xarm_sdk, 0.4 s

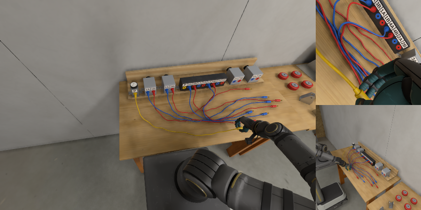R 252 -315 906, 2 -12 -99, 100 3 2, 10, tips 13 30 103, 20 52 104, 5 52 104. Base. Head -9 55. Camera 9 147 1553, 57 -9 -82, -15 -99 0
arm.set_servo_cartesian([252.2, -314.6, 906.3, 178.8, 6.8, 91.8])
arm.set_gripper_position(101)
arm.move_thumb(12.9, 29.8, 103.0)
arm.move_index(19.9, 52.2, 104.5)
arm.move_middle(5.4, 51.7, 104.2)
base.move(0.0, 0.0, 0.0)
head.move(-8.6, 54.9)

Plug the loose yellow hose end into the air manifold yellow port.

arm.set_servo_cartesian([331.3, -253.0, 947.3, 179.4, 6.6, 120.1])
arm.set_gripper_position(0)
arm.move_thumb(14.2, 41.0, 99.1)
arm.move_index(18.9, 46.2, 103.6)
arm.move_middle(4.6, 45.7, 102.4)
base.move(0.1, 0.0, 0.0)
